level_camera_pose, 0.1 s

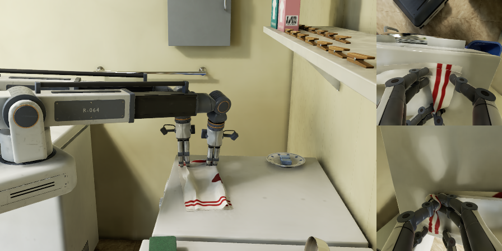R 80 550 1392, -8 96 25, 3 26 -97, 0, tips 0 -8 146, 12 5 147, -12 4 147. L -15 550 1407, 4 100 -1, 4 1 100, 38, tips 0 28 146, 12 -27 147, -12 -27 146. Camera 575, 0 28 96, 100 1 0
R520637598492596525503526403000t500500500i500500500m500500500 L496638602504600499504501600038t500500500i500500500m500500500

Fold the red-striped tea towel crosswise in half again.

Rt500509496i500493498m500494497 L497639602500600500506500600038
